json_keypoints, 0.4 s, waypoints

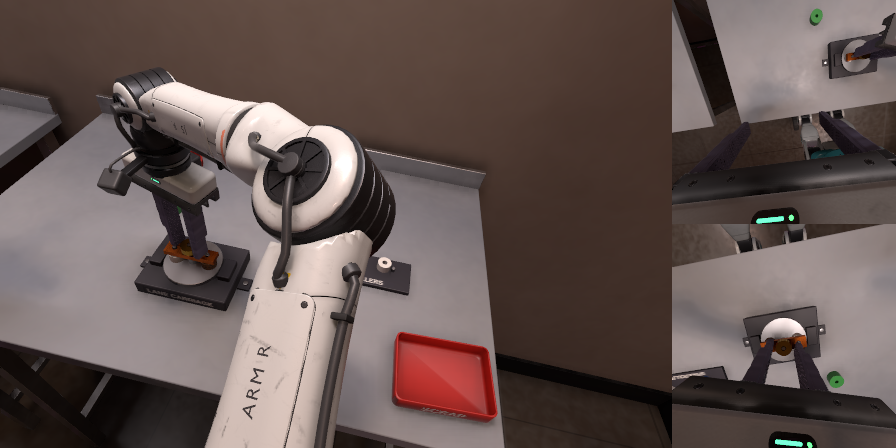R 495 9 967, 0 0 -100, 30 95 0, 39. L 381 269 1146, 0 0 -100, 0 -100 0, 128. Base. Camera 126 -269 1470, 69 7 -72, 21 -97 10
{"right": {"points": [494.6, 9.0, 1087.2, 486.1, -19.1, 967.2, 503.5, 37.0, 967.2]}, "left": {"points": [381.3, 269.1, 1266.5, 381.4, 195.2, 1146.5, 381.2, 343.2, 1146.5]}, "base": [0.0, 0.0, 0.000]}

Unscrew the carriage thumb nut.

{"right": {"points": [494.5, 8.6, 1087.5, 467.4, -2.2, 967.5, 521.9, 19.5, 967.5]}, "left": {"points": [381.1, 269.3, 1266.6, 381.3, 195.2, 1146.6, 381.1, 343.2, 1146.5]}, "base": [-0.5, 0.0, 0.000]}
